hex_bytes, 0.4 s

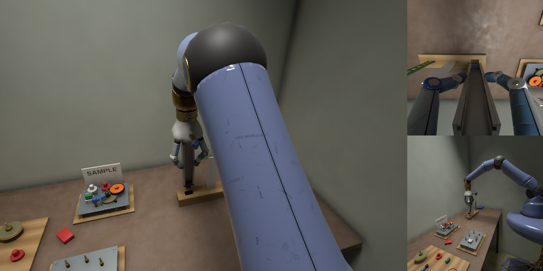R -42 418 568, 0 100 0, -98 0 22, 26, tips 0 -25 146, 23 14 146, -10 6 144. Base. Camera 586, 1 50 87, 100 -2 0

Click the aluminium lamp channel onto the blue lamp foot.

80980074A800800800EAA800800800800800800800800800800800800
